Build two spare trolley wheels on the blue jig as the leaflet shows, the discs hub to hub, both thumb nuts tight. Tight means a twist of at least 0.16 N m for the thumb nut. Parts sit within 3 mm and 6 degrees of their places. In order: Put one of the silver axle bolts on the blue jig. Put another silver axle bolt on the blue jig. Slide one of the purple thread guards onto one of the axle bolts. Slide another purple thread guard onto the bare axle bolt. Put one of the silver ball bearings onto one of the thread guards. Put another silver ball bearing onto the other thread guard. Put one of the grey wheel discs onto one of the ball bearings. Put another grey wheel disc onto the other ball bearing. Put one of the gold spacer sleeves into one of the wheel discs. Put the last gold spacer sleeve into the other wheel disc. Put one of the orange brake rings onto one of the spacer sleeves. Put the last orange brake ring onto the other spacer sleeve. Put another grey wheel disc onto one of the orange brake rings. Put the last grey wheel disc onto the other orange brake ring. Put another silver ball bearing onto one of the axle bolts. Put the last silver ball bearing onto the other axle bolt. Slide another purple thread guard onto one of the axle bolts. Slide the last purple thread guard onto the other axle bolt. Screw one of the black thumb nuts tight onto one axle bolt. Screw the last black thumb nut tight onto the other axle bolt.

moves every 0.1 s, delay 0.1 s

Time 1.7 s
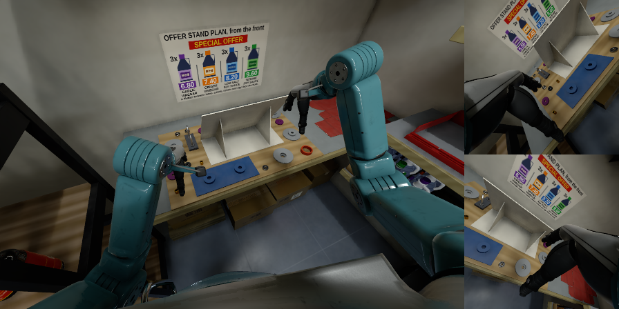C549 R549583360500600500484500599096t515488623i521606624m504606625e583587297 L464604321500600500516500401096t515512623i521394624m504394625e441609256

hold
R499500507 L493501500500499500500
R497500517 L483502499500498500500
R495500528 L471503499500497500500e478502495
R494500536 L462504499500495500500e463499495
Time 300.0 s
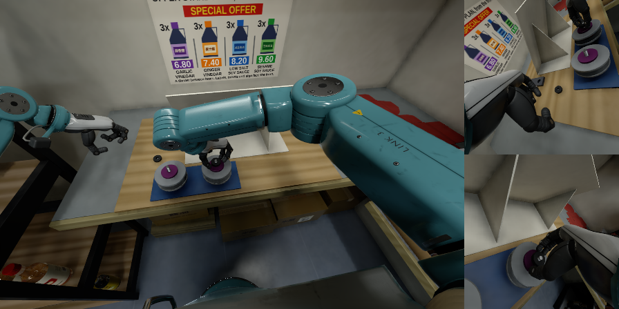C549 R487607336500600500573500568036t515521624i524572625m506573625e538544313 L408598342500600500435500424019t517477607i517430608m506457574e381570258

R500500499500447500500
R500500499500448500500
R500500500499448501500
R500500500499448501500
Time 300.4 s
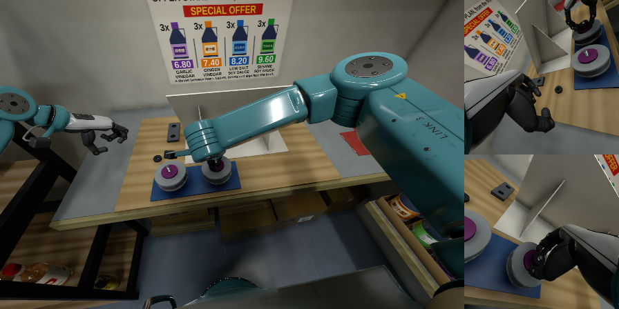C549 R487607335500600500504500600037t515521624i524573626m506573625e554537317 L408598342500600500435500424019t517477607i517430608m506457574e381570258

R501500500500448500500e544492497
R500500501500448500500
R500500501499450501500t500504500i500495500m500496500e527488495
R500500501499459501500t500505500i500494500m500495500e514484496
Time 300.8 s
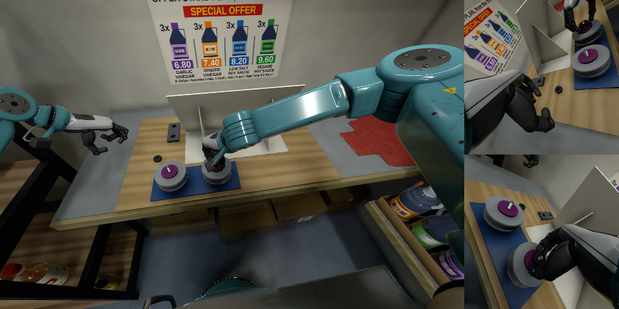C549 R487608335501600500433501574037t515521624i523573626m506573625e571535316 L408598342500600500435500424019t517477607i517430608m506457574e381570259

R500499502499468501500i500494500
R500499502499472500500t500504500i500494500m500495500
R500499502500473500500t500499500i500498499m500495500
R499499502501473501500t500502499i500497499m500499499
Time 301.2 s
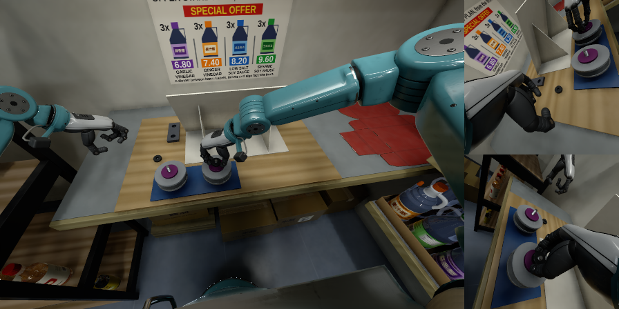C549 R488607335501600500406501535027t515525624i524566626m506567625e575529314 L408598342500600500435500424019t517477607i517430608m506457574e382570259

R499500501500473501500t500509498i500495499m500498499e507533502
R500500500500472500500t501516496i499493498m500496498e506543501
R501500500500465500500t501517496i499493498m500495498e496547501
R501500500500456500500i499491498m500494498
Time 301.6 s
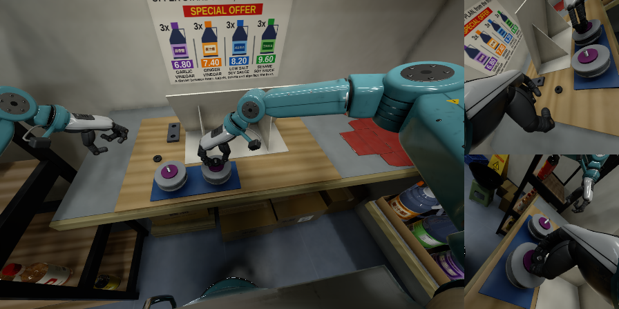C549 R487607336500600500400500495025t516526624i524566626m506566625e576540315 L408598342500600500435500424019t517477607i517430608m506457574e381570258

R500500500500475500500t500515496
R499500500501512500500
R500501500501536499500
R501501500500540500500
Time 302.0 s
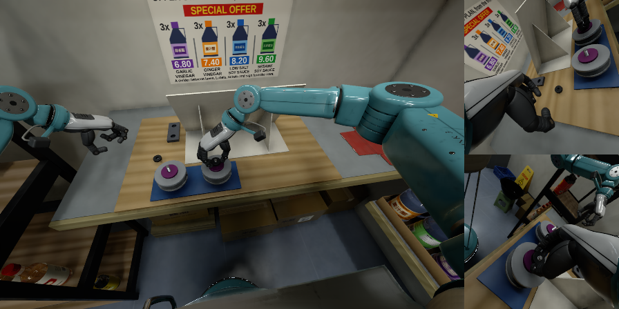C549 R488607336500600500402500482024t514527624i525565626m506566625e574548315 L408597342500600500435500424019t517477607i517430608m506457574e382570258

R500501500500537500500
R500501500500536500500e505487499
R500501499499536500500
R501501500499536500500
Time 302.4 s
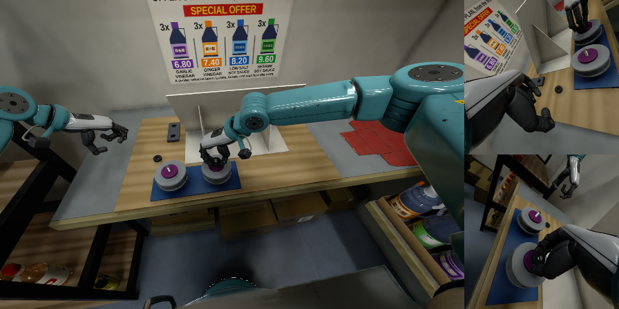C549 R488607335501600500407500536024t514527624i525565626m506566625e579540314 L408597342500600500435500424019t517477607i517430608m506457574e382570258

R500501500500540500500t504515496
R500501500501547500500
R500501501501552500500
R499501501500554500500e460509505
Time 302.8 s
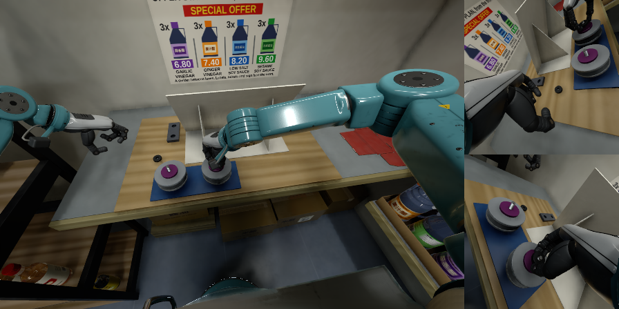C549 R488607335500600500445500583024t515527624i525565626m506566625e575543315 L408597342500600500435500424019t517477607i517430608m506457574e381570258

R500501500500554500500
R500500500500554499500
R500501500500553499500e452512497
R500501500499553499500e453501495
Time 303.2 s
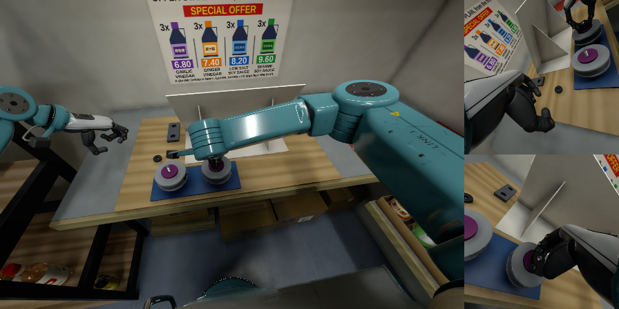C549 R488607336499600500520500598024t515527624i525565626m506566625e558548316 L408598342500600500435500424019t517477607i517430608m506457574e381570258

R500501499499553499500e453488493
R500501500500554499500e456492490
R499500500500553500500t502508499i499496499m500497499
R500500499500553500500t501500500i500500501m500500501e466504488
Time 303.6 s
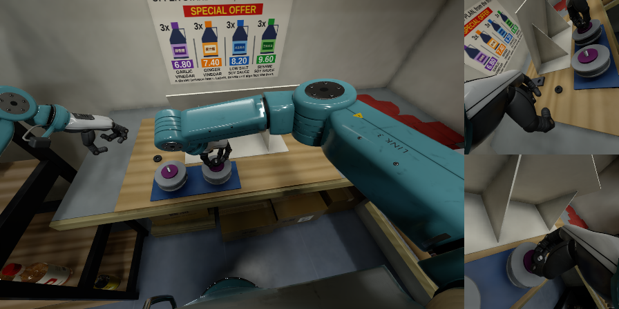C549 R488607336500600500583500556024t515527624i525565626m506566625e539546314 L408598342500600500435500424019t517477607i517430608m506457574e382570259

R500501499500541500500t500499500i500501500m500501500e475497490
R499500500500520500500t500499500i500502500m500502500
R500500500500505500500t500498499i500502499m500502499
Rt500497500i500503500m500503500
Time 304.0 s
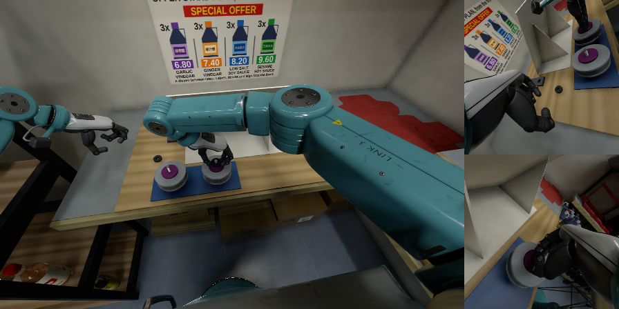C549 R487607336500600500599500512028t514525624i525567626m506568625e529547310 L408598342500600500435500424019t517477607i517430608m506457574e382570258

Rt500495500i499508499m500505500
Rt501497500i499506499m500504500
R500500501500488500500t501498500i499503499
R500500501500468500500
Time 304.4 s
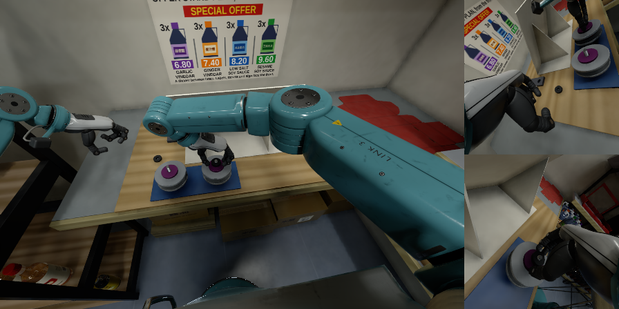C549 R487607335500600500599500514038t515521624i524574625m506573625e529547310 L408598342500600500435500424019t517477607i517430608m506457574e382570258

R500500500500453500500e529496511
R500500500500448500500e534487512
R500500500500448500500
R501500500500448500500
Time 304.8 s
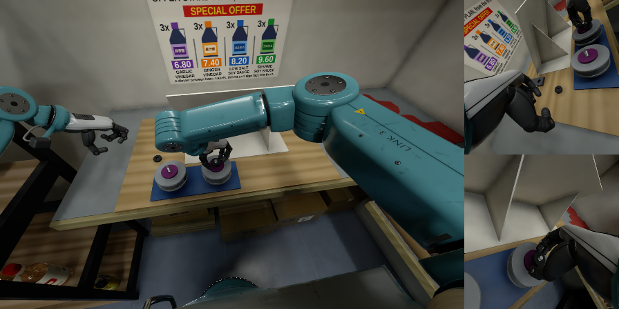C549 R487607336500600500569500573038t515520624i524573625m506573625e538543314 L408598342500600500435500424019t517477607i517430608m506457574e381569258

R500500499500447500500
R500500499500447500500
R500500500499448500500e544490501
R500500501499448500500
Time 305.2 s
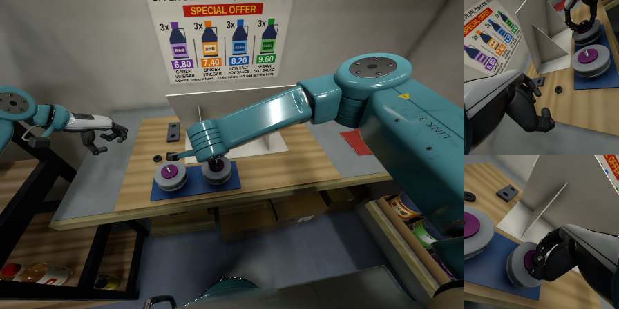C549 R487607335500600500498500600038t515520624i524573625m506573625e555538317 L408597342500600500435500424019t517477607i517430608m506457574e381570258

R501500500500448501500e542491496
R501500500499448501500
R500500501499453500500t500505500i500496500m500496500
R500500502500462501500e508484497
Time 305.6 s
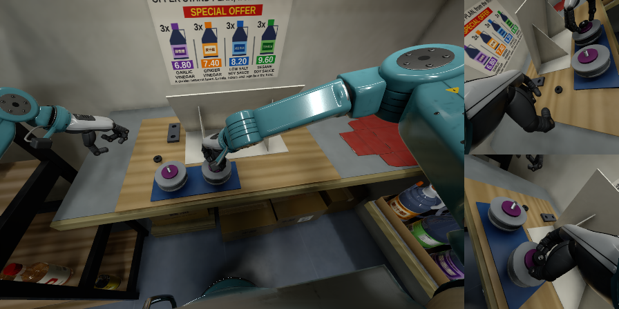C549 R488608335501600500429501571038t515521624i524573625m506573625e572535316 L408598343500600500435500424019t517477607i517430608m506457574e381570258

R500500501499469501500m500496500
R500499502499472500500t500504500i500496500m500496500
R499498502500473500500m500496500
R499499501501473501500t500498500i500496500m500496500e506524502
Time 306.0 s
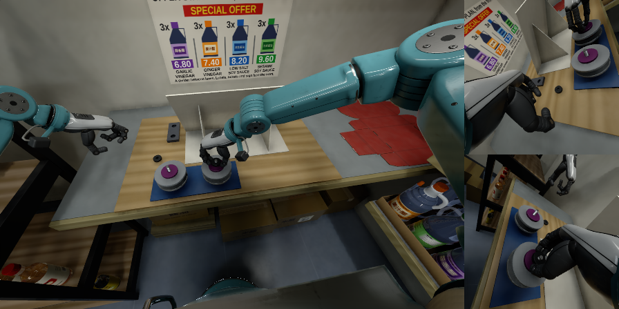C549 R488607335501600500405501532028t515525624i524568625m506568625e574528314 L408597342500600500435500424019t517477607i517430608m506457574e382570258

R500500500500473501500i500496500m500501500e510541502
R501501500500471500500i500496500e504545501
R500501500500463500500t499501500i500501500m500499500e490545501
R500500500500458500500t500507499i499498499m500496499
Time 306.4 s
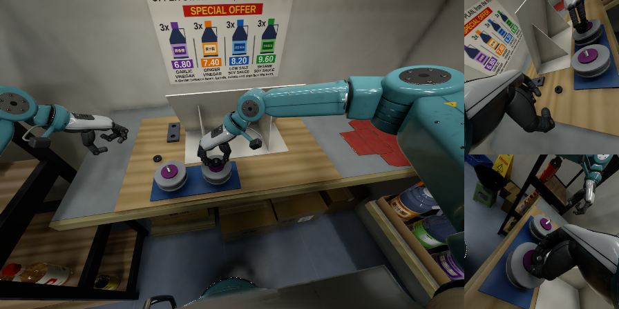C549 R487607336500600500400500491029t516523624i524566625m506568625e576541315 L408598342500600500435500424019t517477607i517430608m506457574e381570258

R500501500500485500500t501513497i499495498m500493498
R500500500501522500500t501516496i499492498m500492497
R501500500501539499500
R501500500500539500500
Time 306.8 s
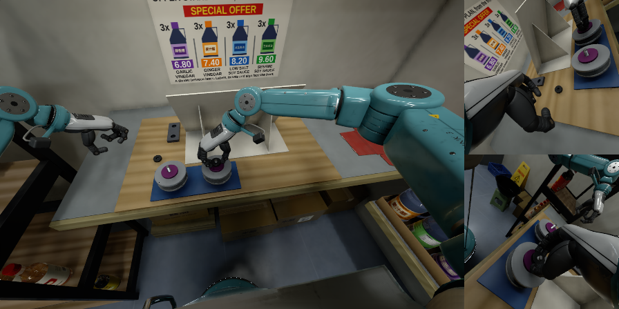C549 R488607336500600500401500487024t515526624i524565625m506565625e575548315 L408598342500600500435500424019t517477607i517430608m506457574e382570258

R500500500500536500500
R500500499500535500500
R500500499500536501500
R500500500500537501500
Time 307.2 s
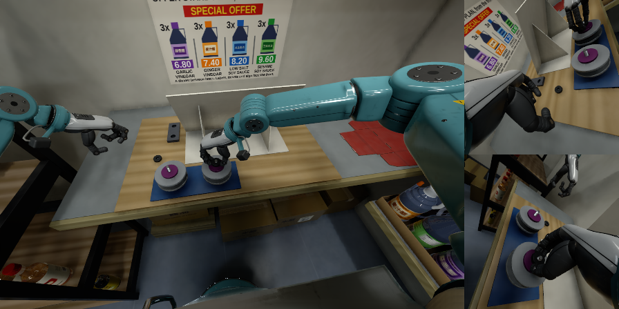C549 R488607335501600500408501539024t515526624i524565625m507565625e579540314 L408598342500600500435500424019t517477607i517430608m506457574e382570258

R500500500500542500500
R500500500500549500500
R500500500500553500500
R499500500500554500500e458509505
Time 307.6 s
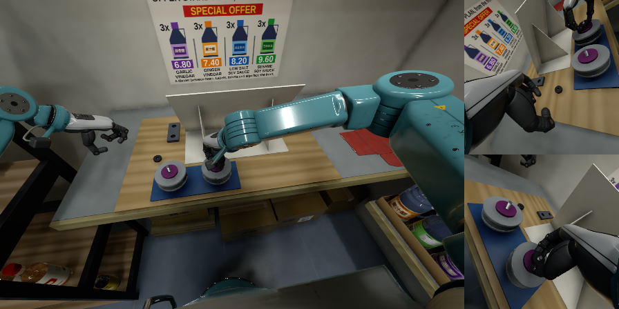C549 R488607336500600500450500587024t514526624i524565625m507565625e574543315 L408598342500600500435500424019t517477607i517430608m506457574e382570258

R499500500500554499500
R500500500500553499500
R500500499500553499500e453511496
R500501499499553499500t504514497e452498494
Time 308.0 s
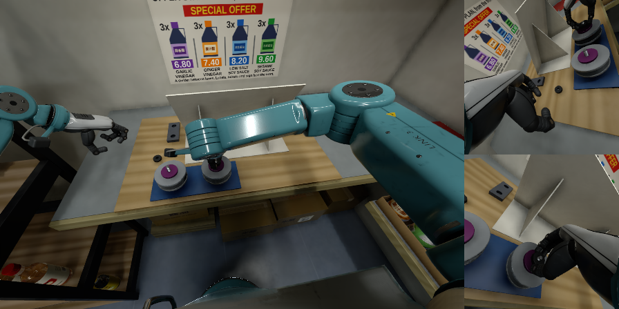C549 R488607336499600500525500597024t514526624i524565625m507565625e556548316 L408597342500600500435500424019t517477607i517430608m506457574e382570258

R500501499499554499500e453488492
R500500499500554499500t503512497i499494498m499494498
R499500500500553499500t501505499i499498499m500498499e463504488
R500500499499552500500t499500500i500501500m500501500e466499488
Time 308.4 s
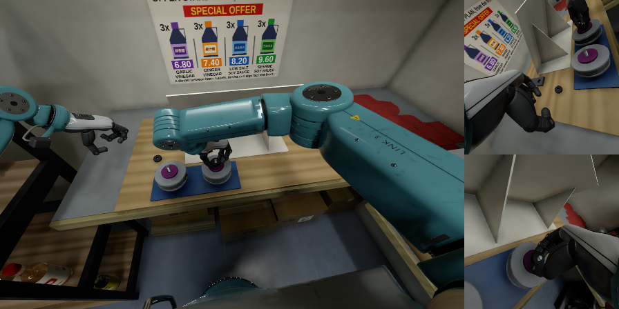C549 R488607336500600501586500551024t515526624i524565625m506565625e538547313 L408598342500600500435500424019t517477607i517430608m506457574e382570259

R499500499500536500500t499499500
R499500499500515500500t500498500i500502500m500502500
Rt500498500i500502500m500502500
Rt500496500i500504500m500504500
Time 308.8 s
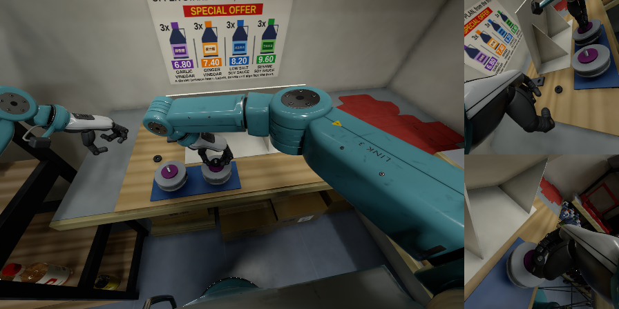C549 R487607336500600500599500512029t514524624i524567625m506568625e529547310 L408598342500600500435500424019t517477607i517430608m506457574e381570258

R500500500t500497500
R500500500500498500500t500499500m500502500
R501500500500482500500t501500500i500502500m500502500
R501500500500462500500t501500500
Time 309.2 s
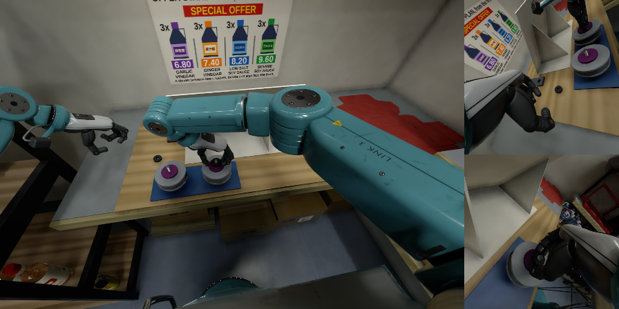C549 R487607335500600500599500516035t514521624i524571625m506571625e529547310 L408598342500600500435500424019t517477607i517430608m506457574e382570258

R500500500500451500500i499502500
R500500500500448500500t501499500
R500500500500447500500e536481510
R500500500500447500500
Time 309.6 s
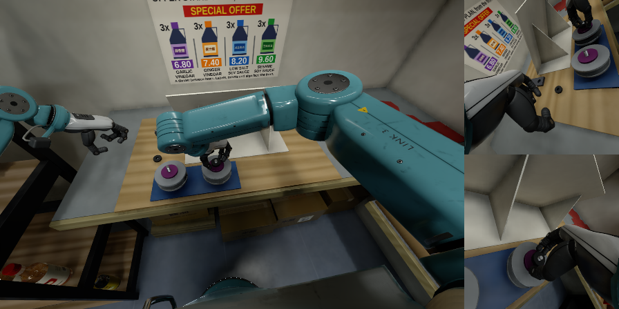C549 R487608336500600500564500577037t515521624i524573625m506573625e540543314 L408598342500600500435500424019t517477607i517430608m506457574e382570258

R500500500500448500500
R501500500500448500500
R501500500499448500500
R500500500499448500500
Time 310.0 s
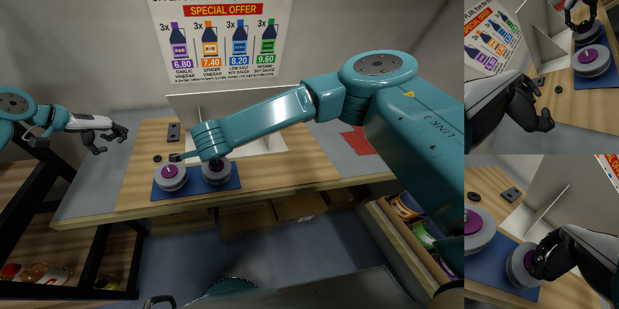C549 R488607335500600500483500598037t515521624i524573625m506573625e562536317 L408597342500600500435500424019t517477607i517430608m506457574e381570258

R500500500500448501500e540491496
R500500500500448501500t500501500i500499500m500499500
R500499501499455500500t500504500i500496500m500496500
R500499502499466501500e505484497
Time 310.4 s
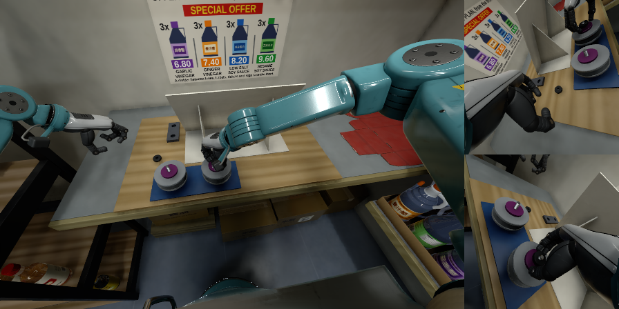C549 R488607335501600500426500567036t515521624i524572625m506572625e573533315 L408597342500600500435500424019t517477607i517430608m506457574e381569258

R500500502499472501500t500504500i500496500m500496500
R500500502500473500500t500503500i500496500m500496500
R499499502500473500500t500503500i500496500m500496500e503513501
R499499501500472500500t500499500i500501500m500495500e508533502
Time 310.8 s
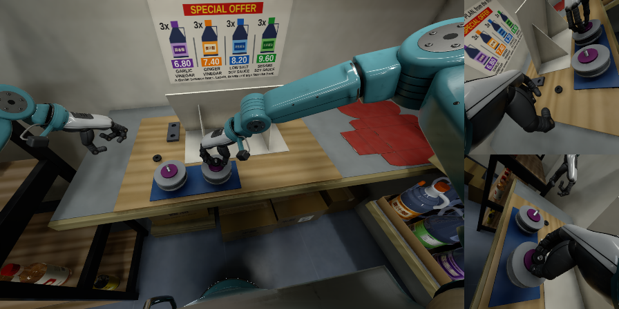C549 R488607335501600500405501530028t515525624i524568625m506567625e574527314 L408597342500600500435500424019t517477607i517430608m506457574e381569258

R500500500500472501500t500501500i500501500m500500499e508541501
R500501500500469500500t500507499i500498500m500498499e500544500
R500500500500461500500t500514497i499494499m500496498e487544500
R500500499500462500500t501516496i499492498m500494498
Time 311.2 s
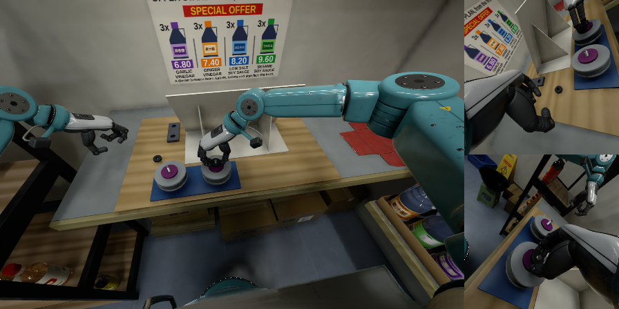C549 R487607336500600500401500487026t516525624i524568625m506566625e576544315 L408598342500600500435500424019t517477607i517430608m506457574e381570258

R500501499500493500500
R500501500501527500500i499491498m500492498
R501500500501541500500t501515496i499492498
R501500499500539500500
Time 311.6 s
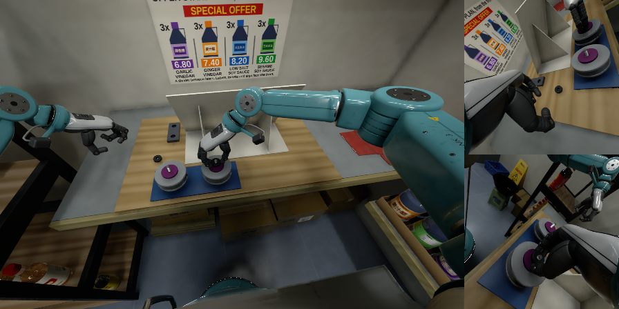C549 R487607336500600500400500497024t515527624i524566625m506565625e577547315 L408598342500600500435500424019t517477607i517430608m506457574e381570259

R500501499500537500500e508487499
R500501499500537500500
R500501499500538500500
R500501500500540500500
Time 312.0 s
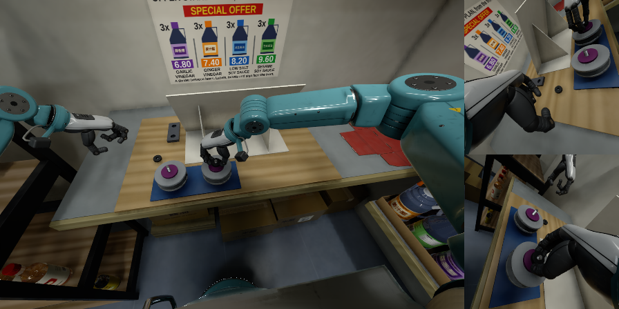C549 R488607335501600500410501543024t514527624i524566625m507566625e580544314 L408598342500600500435500424019t517477607i517430608m506457574e381570258

R499501500500545500500
R499501500500551500500
R499501500500553500500e463510505
R499501500501553500500t504515496
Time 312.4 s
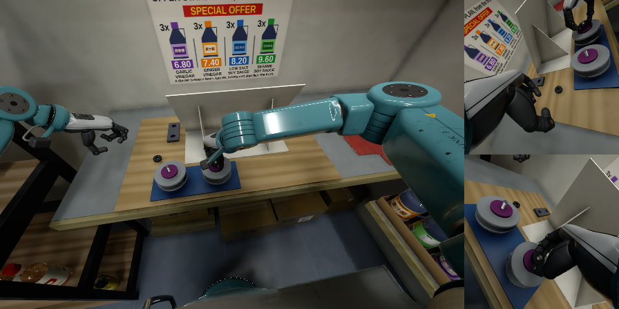C549 R488607336500600499457501590024t514527624i524566625m507565625e573548315 L408598342500600500435500424019t517477607i517430608m506457574e381570258

R499501500501553499500
R500501500500554499500e450510498
R500501499499554499500e450495497
R499501499499553499500e450481495
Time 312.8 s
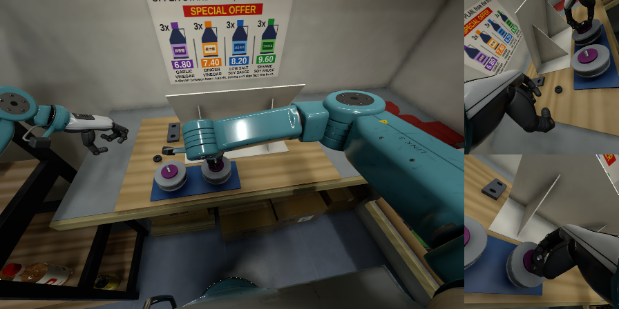C549 R488607336499600500533501595024t515527624i524566625m506565625e555552316 L408598342500600500435500424019t517477607i517430608m506457574e381570259

R499500500500553499500e454484492
R500500500500553499500t502510498i499495499m500495498
R500501500499553499500t501502500i500499500m500499500e463503488
R500501500499547499500t500499500i500501500m500501500e469496488
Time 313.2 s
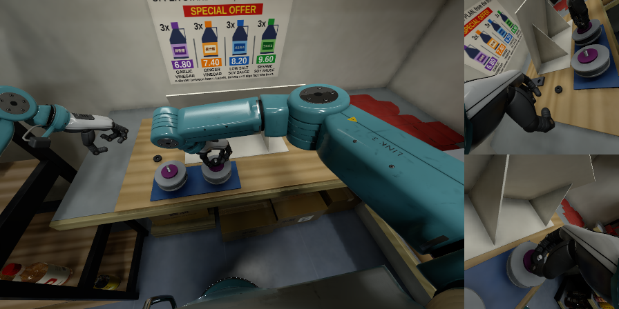C549 R488607336499600500589501545025t515526624i524566625m507565625e537548313 L408598342500600500435500424019t517477607i517430608m506457574e382570259

R499500500500528500500t500499500i500502500m500502500
Rt501499500i500502500m500502500
R500500499500501500500t501498500i500503500m500502500
Rt501496500i500505500m500506500
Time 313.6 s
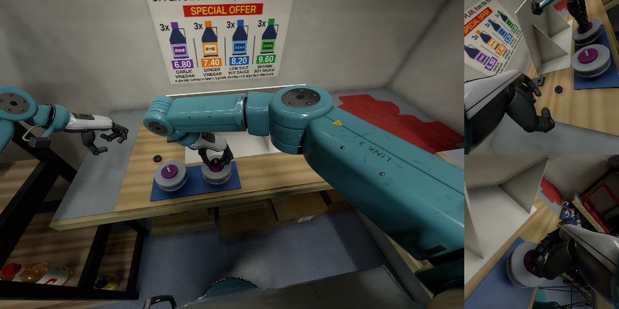C549 R487607336499600500599501512029t514524624i524568625m507568625e529547310 L408598342500600500435500424019t517477607i517430608m506457574e381570258

Ri500504500
R500500500500495500500m500504500
R500501500500476500500m500501500
R500500500500458500500e525496510
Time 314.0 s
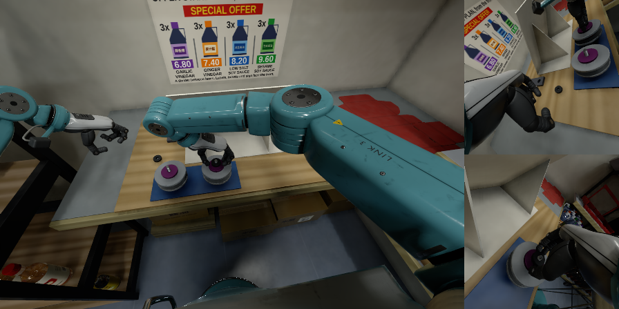C549 R487608336500600500598500519037t515521624i524572625m507573625e529547310 L408598342500600500435500424019t517477607i517430608m506457574e382570258

R501500500500449500500e534501512
R501500500500447500500
R500500500500447500500
R499500500500448500500
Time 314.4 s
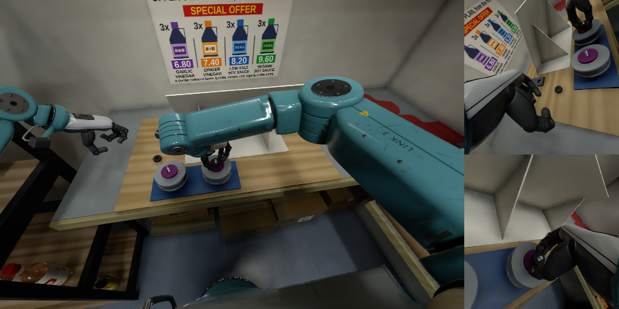C549 R488607336500600500559500580037t515521624i524573625m507573625e542545314 L408597342500600500435500424019t517477607i517430608m506457574e381570258

R500500500499448500500
R501500500499448500500e546487503
R501500500500448500500
R500500500500448500500e543490497
